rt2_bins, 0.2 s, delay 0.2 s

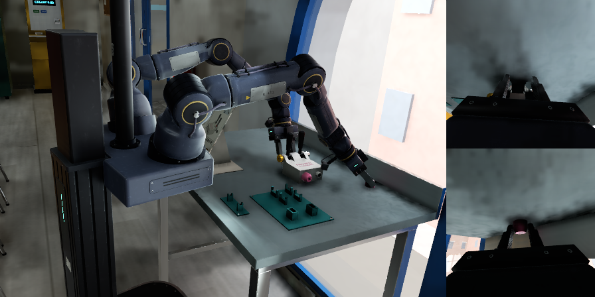R 713 -368 21, 53 -46 -71, 66 75 0, 31. L 596 -77 35, -8 -38 -92, 98 -20 0, 46. Base. Camera -463 -1032 563, 58 74 -34, 80 -60 4

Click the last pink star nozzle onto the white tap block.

0 119 132 142 152 137 115 255 128 128 128 128 128 128 148 128 128 128
